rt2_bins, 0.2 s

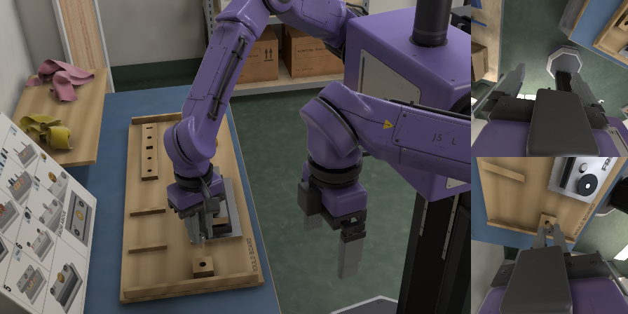R 525 8 101, 0 0 -100, -97 -24 0, 18. L 402 287 269, 0 0 -100, 0 -100 0, 94. Base. Camera 707 806 837, -26 -78 -57, -94 35 -5

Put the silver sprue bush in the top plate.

0 115 99 144 128 128 128 255 128 128 128 128 128 128 0 128 128 128
